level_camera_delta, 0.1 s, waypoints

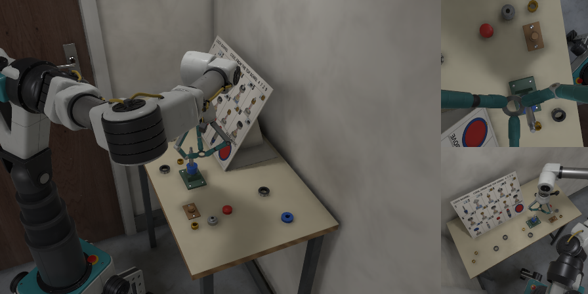R -52 770 933, 0 100 0, -93 0 38, 22, tips 0 -17 167, 15 8 168, -16 9 168. Base. Camera 875, 0 61 79, 100 0 0

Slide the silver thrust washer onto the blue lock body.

R479491524500500500486t500504498i496497497m505497497 B500500500
